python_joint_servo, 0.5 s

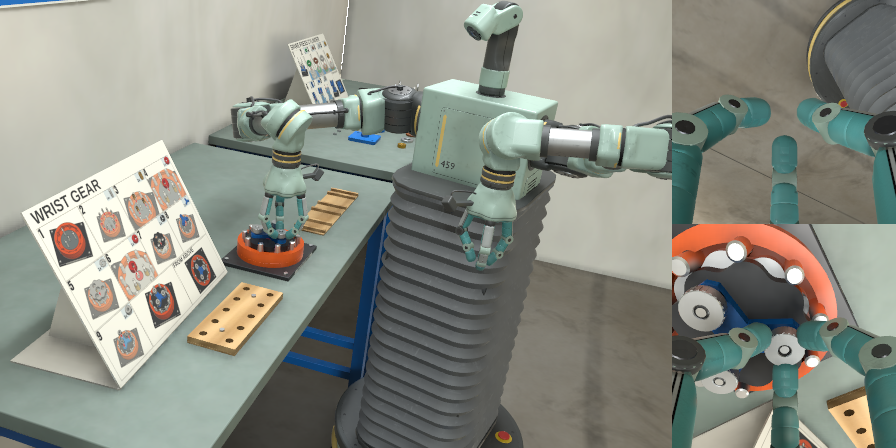R joints 77 50 -66 112 -142 133 148, 459 -259 77, 0 0 -100, 73 68 0, 19, tips 0 -18 146, 16 9 147, -14 10 146. L joints 113 40 -103 121 -105 101 -53, 409 166 141, 0 0 -100, -16 -99 0, 21, tips 0 18 146, 16 -9 147, -16 -9 147. Torso joints 315. Base. Camera 1569 496 676, -80 -45 -39, -52 84 11
right.servo_j([1.339, 0.867, -1.157, 1.954, -2.486, 2.327, 2.579])
right.gripper.move(0.019)
right.move_thumb(0.000, -0.018, 0.146)
right.move_index(0.016, 0.009, 0.147)
right.move_middle(-0.014, 0.010, 0.146)
left.servo_j([1.979, 0.702, -1.792, 2.107, -1.825, 1.754, -0.917])
left.gripper.move(0.021)
left.move_thumb(0.000, 0.018, 0.146)
left.move_index(0.016, -0.009, 0.147)
left.move_middle(-0.016, -0.009, 0.147)
torso.move(0.315)
base.move(0.000, 0.000, 0.000)

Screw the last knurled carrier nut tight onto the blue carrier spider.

right.servo_j([1.303, 0.855, -1.103, 1.951, -2.545, 2.391, 2.861])
right.gripper.move(0.005)
right.move_thumb(0.000, -0.010, 0.142)
right.move_index(0.006, 0.001, 0.141)
right.move_middle(-0.007, 0.003, 0.142)
left.move_index(0.016, -0.009, 0.146)
left.move_middle(-0.017, -0.009, 0.146)
